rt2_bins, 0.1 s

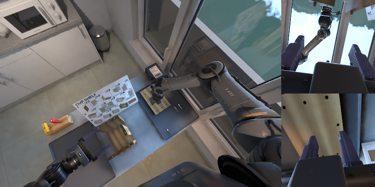R 400 -229 107, 1 0 -100, -15 99 0, 43. L 270 161 418, 31 -86 -42, 94 34 -1, 88. Base. Camera 209 -21 1050, 30 -13 -94, -40 -92 0

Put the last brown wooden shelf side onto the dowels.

0 126 136 128 128 128 130 139 128 128 128 128 128 128 16 133 124 125
